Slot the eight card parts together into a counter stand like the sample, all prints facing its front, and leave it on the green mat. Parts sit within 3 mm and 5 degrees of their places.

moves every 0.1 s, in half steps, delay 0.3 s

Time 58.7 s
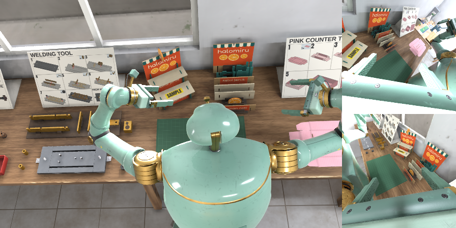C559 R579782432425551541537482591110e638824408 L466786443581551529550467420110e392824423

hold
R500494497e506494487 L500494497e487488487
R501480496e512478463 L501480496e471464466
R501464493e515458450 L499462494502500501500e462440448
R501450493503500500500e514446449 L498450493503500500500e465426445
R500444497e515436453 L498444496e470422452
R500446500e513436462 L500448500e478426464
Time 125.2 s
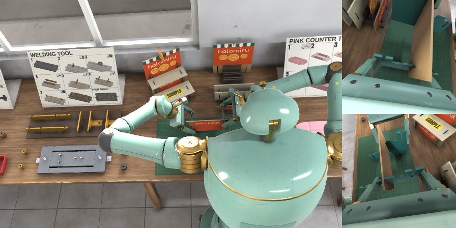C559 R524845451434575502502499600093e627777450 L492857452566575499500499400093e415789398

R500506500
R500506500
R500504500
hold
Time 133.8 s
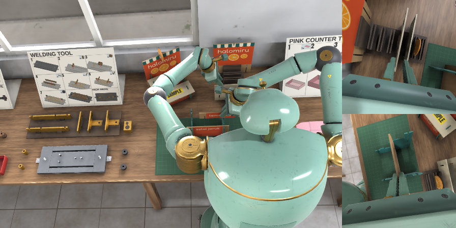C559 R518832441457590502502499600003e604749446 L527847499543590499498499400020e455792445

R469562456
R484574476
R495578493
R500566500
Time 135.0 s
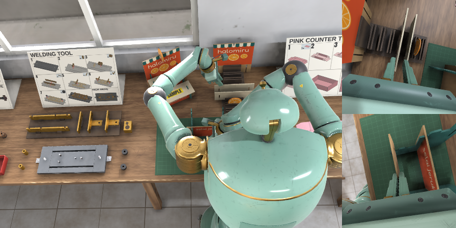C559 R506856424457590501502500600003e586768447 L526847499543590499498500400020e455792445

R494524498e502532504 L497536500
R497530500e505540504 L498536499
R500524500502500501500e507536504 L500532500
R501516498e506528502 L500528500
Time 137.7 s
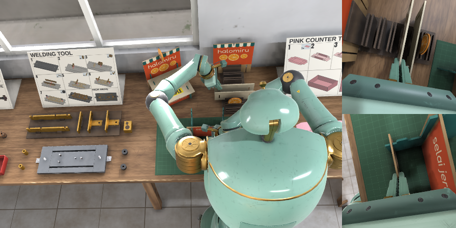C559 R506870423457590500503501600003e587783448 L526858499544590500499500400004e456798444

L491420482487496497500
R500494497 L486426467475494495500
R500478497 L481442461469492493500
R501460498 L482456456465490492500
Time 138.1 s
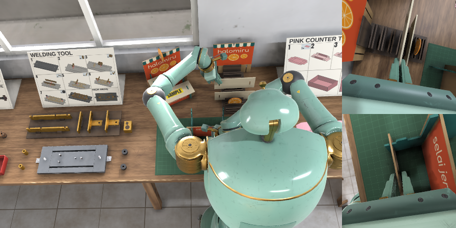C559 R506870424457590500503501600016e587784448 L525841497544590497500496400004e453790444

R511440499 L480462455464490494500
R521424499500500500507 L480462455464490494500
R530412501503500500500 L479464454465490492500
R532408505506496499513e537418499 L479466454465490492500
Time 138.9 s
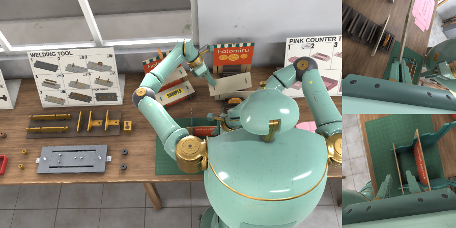C559 R512844425456590503501497600036e595766450 L517824480555575464510451413004e445785440

R523446545527478504500 L477482452464490494500
R521450543529478506515 L475484451464490494500
R521450543529480506500 L475486451465490492500
R520450545529480506513 L474490450465490492500
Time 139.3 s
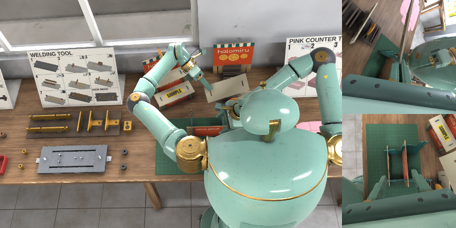C559 R519828435451586513485476596063e608750447 L511819468563559450514428432004e438787434

R516452544527478504500e542466480 L474492450465490492500
R510456542525480505506e532468480 L477494452467492493500
R489468532517486504500e506482489 L481496463474494494500
R472484521510494500500 L486496473480494496500
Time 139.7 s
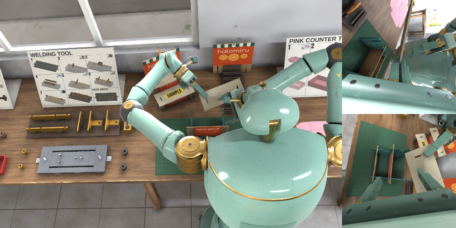C559 R523817445444580523471455585091e618742443 L506817458570541442513412455004e431791426

R475494511504498501500 L491498485
hold
hold
hold
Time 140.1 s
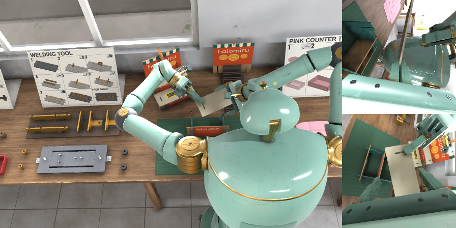C559 R520813450442577526467448578097e618740442 L503816452574530439512406469004e428792422

R485510506500500497500
R471522513
R470528514
R474528512
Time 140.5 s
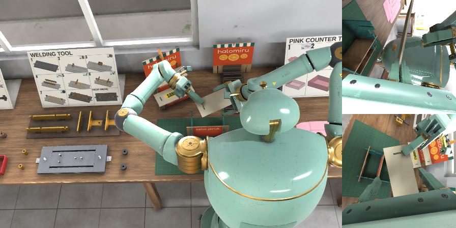C559 R519813450441576526467447578097e617740442 L503816452574530439512406469004e427792422

R478526511
R481522508
R487514503
R497504500
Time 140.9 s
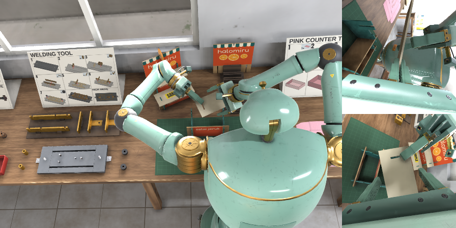C559 R512820454442577526466448578097e609745445 L503816452574530439512406469004e427792422

hold
hold
hold
R500500500500498500472
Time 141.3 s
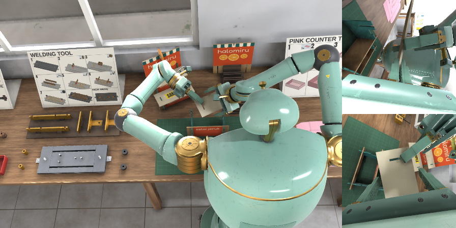C559 R511822454442577526466448578097e607747446 L503816452574530439512406469004e427792422

hold
hold
hold
hold
R500498497500500500492
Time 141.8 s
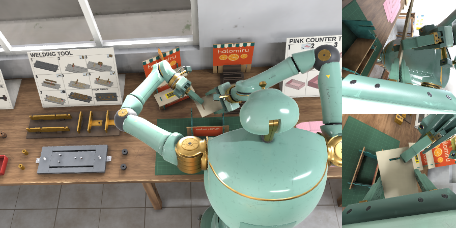C559 R511822454442577526466448578075e607747446 L503816452574530439512406469004e427792422

L501498498500500500515
hold
hold
L500500500
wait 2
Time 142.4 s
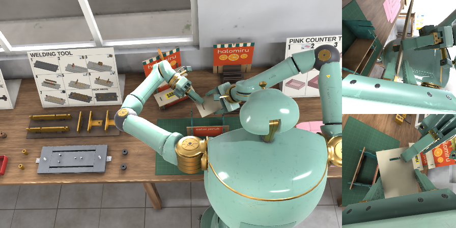C559 R511822454442577526466448578075e607747446 L503816452574530439512406469019e427792422

L493496505
L479490516
R498504493498504499500 L463486532
R493512484494508498500 L452484549504502501500
R486524470488514498500 L465492552516506503500
R479536457486520499500 L496510543526508506500
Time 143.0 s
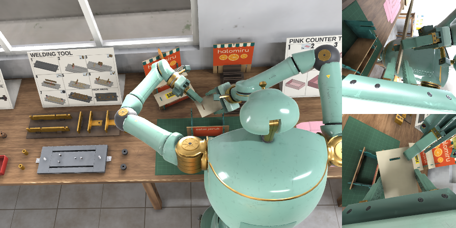C559 R511822454442577526466448578075e607747446 L500815454574530439512406469019e428792422

R476542447483524496500 L522526533533510507500
R476544441480526496500 L532530527536510506500
R473544441481528498500 L534530525535510508500
R473544441481528498500 L534530525535510508500
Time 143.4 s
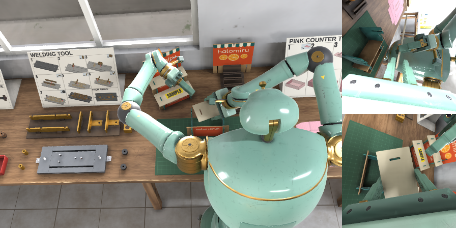C559 R508827448446580525473455585075e601750446 L494815464571537441513410459019e432789428

R475550443481526498500e441540493 L535530526533510507500
R475560448481522498500e447544492 L535528526533510507500
R481572463486518499500 L534528528536510506500
R490582484493510499500 L534530528536510506500
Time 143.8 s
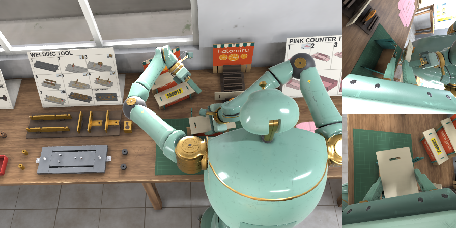C559 R502837436453585523491469595075e588758446 L501821470564556448513424436019e436788432

R496574502 L534530528535510508500
R501556508 L537528528535508508500
R501534508e509538505 L535528529536508506500
Re507524504 L534528528535510505500
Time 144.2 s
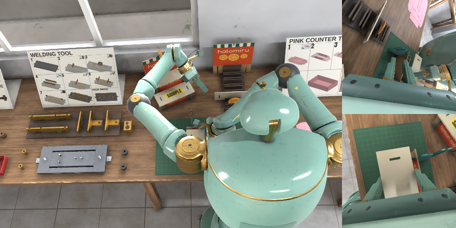C559 R498855428458588520503480598075e578773445 L510829477556573461510447416019e441789437

L534526528533510507500
L535526529535510508500
R501498498499500502500 L534532528536510506500
L534542528535510505500
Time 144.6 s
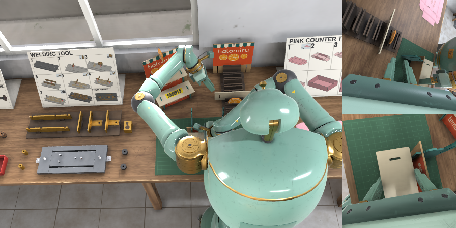C559 R498861430458588520503479598075e579778445 L517835483550583477506470405019e445790439

L528548523527508504504
L515550513516504503500
L505540504506500502500
L500518500
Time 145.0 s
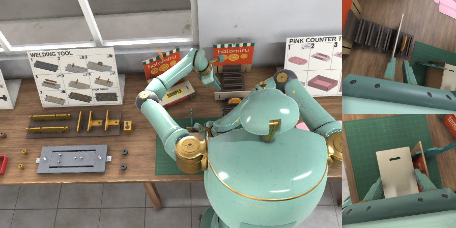C559 R498861429457588519503480598075e579778446 L524842489545589494500493400019e448792440

hold
L500500497
hold
L500500500500500500503
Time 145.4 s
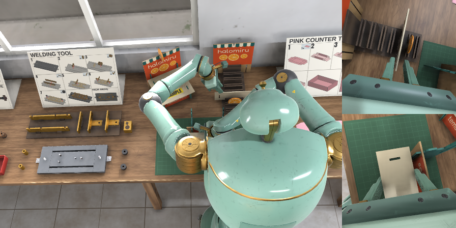C559 R498861429457588519503480598075e579778446 L526850491544590499499500400023e450796441

L500498500
L501498498500500500494
hold
hold
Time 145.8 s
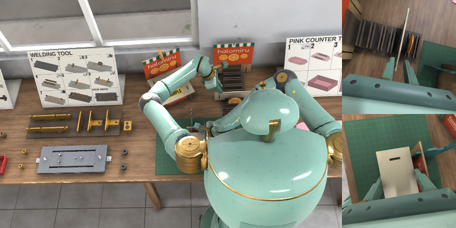C559 R498861429457588519503480598075e579778446 L526850491544590499499500400026e450796441

R500508503500498500500 L498516499
R501516506500496500500 L498534499501500498495
R501514506 L498540499
R499506502 L500536497500500500500
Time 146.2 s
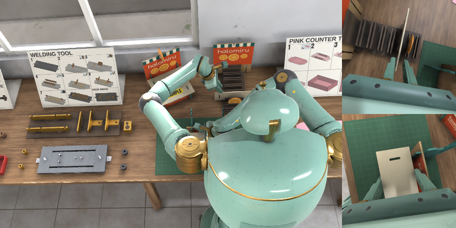C559 R498861430457588519503480598075e579779446 L526850491544590499499500400020e450797441

R500504500 L500532497
R501504498 L501530498
R501506498 L500518500
R500508500
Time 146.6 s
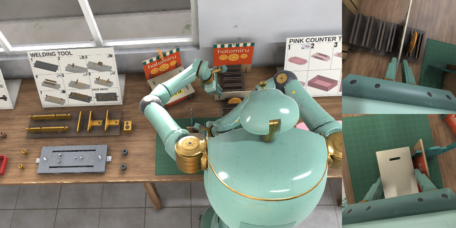C559 R498864431457588519502480598075e579780446 L526858491544590499499500400015e450800440

Re504514501
L498500499500500500485
L500500500
hold
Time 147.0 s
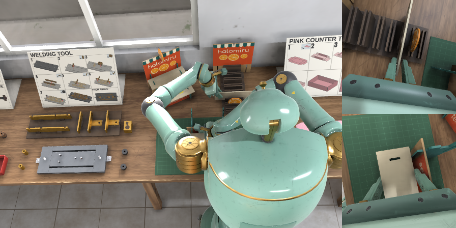C559 R498865431457588519501480598075e579781445 L526862491544590499499500400015e451802440

hold
hold
hold
hold
hold
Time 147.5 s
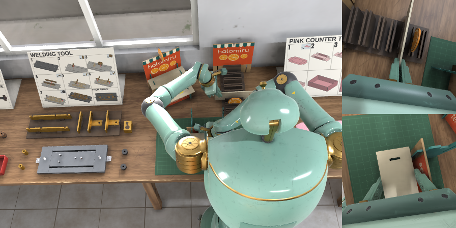C559 R498865431457588519502480598075e580782446 L526862491544590500499501400004e451802440

R501502498
R501496498
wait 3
R501502498
R501506498
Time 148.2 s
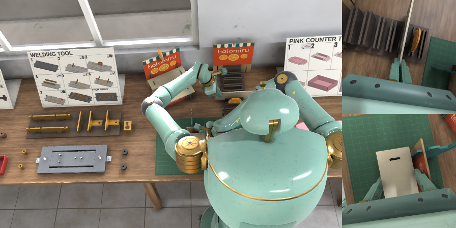C559 R498864431457588519502480598075e580782446 L526862491544590500499500400004e451802440

R501508498
hold
hold
hold
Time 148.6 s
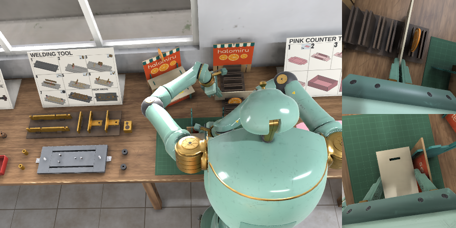C559 R498865431457588519502480598075e580783446 L526862491544590500499500400004e451802439

R498502499
R498506499499500502500 L500496497
L500478497
R501500498500500500514 L500456497
R500500497500500500507 L500436497
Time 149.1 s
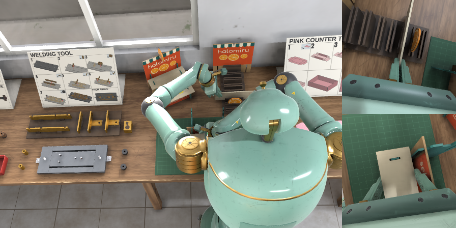C559 R498866430457588519502480598075e580783446 L526862491544590500499500400004e451802440

L501424496497500500500
R500500497 L496418486487496497500
R503496497 L486424473475492495500
R508484494 L480440465469492493500
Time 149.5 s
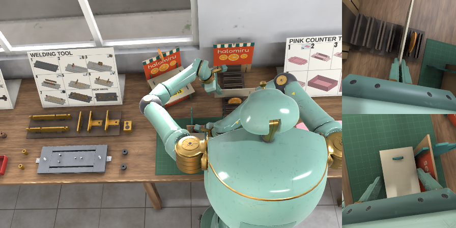C559 R498867430456588518502480598085e580784446 L526854491544590500499500400004e450798440

R515468494 L479450462465492492500
R521446494 L481458461464490494500
R525426498500498500500 L482460462464490494500
R529416506503494500500 L481460461465490492500
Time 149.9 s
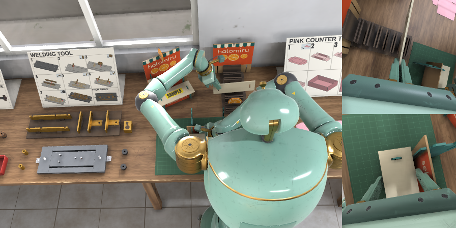C559 R499864430456588518502481598082e582781446 L522837485548587486504482402004e445790439

R531416515506490499500 L479464459465490492500
R535418526507484501500e554430503 L479468459464490494500
R540422536510480500500e567428501 L478470461464490494500
R544422541510478500500 L479472459465490492500
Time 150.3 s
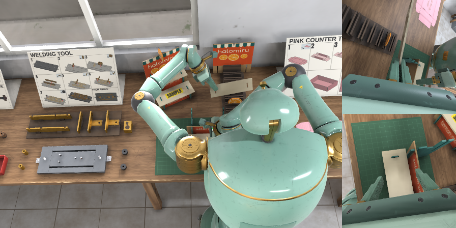C559 R505848430455588518499479598082e590768449 L518828476554578468509457410004e442789437

R544426541510476500500 L479476459465490492500
R544426541512476502500 L476480460464492494500
R542424543512476502500 L478482458464492494500
R538426542510476500500 L478484458467490493500
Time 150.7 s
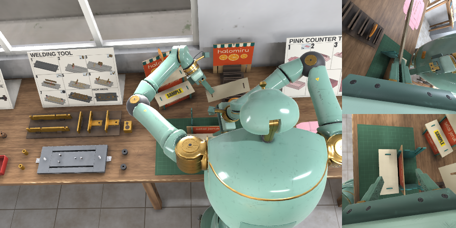C559 R514831438452586518485472595082e605754448 L513822468561565454512435425004e437790433

R531430538510478500500 L476486457467490493500e473504470
R503454528507484501500 L475488458467490493500
R478480518503492500500 L478490461467492493500
R476496507 L480494468471494494500
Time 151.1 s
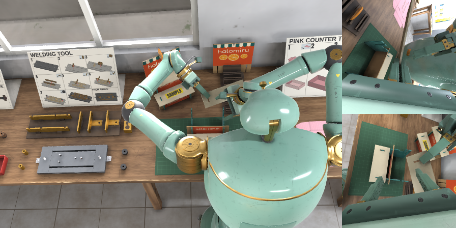C559 R522817447448584516471464589082e618748445 L509819460567550444513419443004e433792429

L485496477481494495500
R501500498502500501500 L495496488491496498500
L499496494497500500500
hold
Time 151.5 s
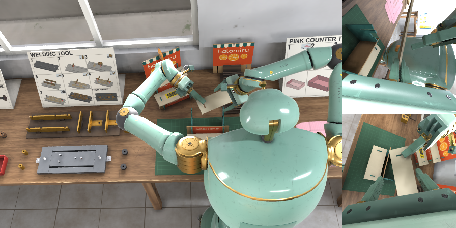C559 R520811451447583515464462585082e618746445 L503817451573531439512406467004e427793421

hold
L500500500
hold
R493504502
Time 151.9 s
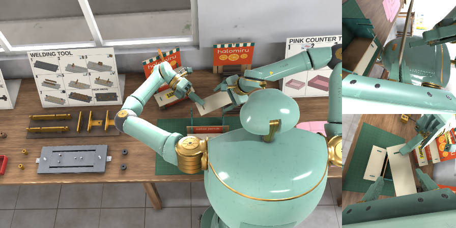C559 R520811451446583516464461585082e619746445 L503817450573529439512406469004e427793421

R478514508500500497500
R471524510498500496500
R472530508
R478530508
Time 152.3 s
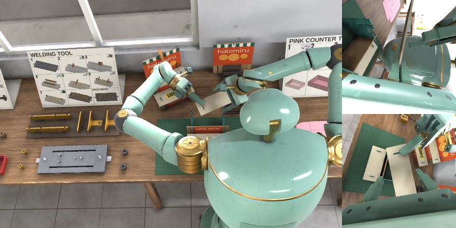C559 R518812452447583515464461585082e616747445 L503817450573529439512406469004e427793421

R482528506
R487520503
R494508501
R498502499
